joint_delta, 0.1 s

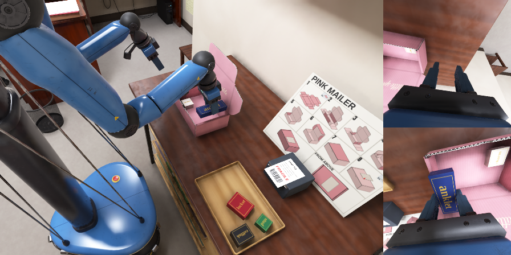R joints -18 14 92 -5 -93 17, 550 -86 121, 24 -1 -97, 1 100 -1, 44. L joints 2 -12 125 1 -88 -2, 442 224 158, 43 0 -91, 1 100 0, 40. Torso joints 749. Base. Camera 172 -641 764, 30 58 -76, 90 -43 3

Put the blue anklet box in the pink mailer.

R478508486498508522494 L499500500500500501500 B500500500
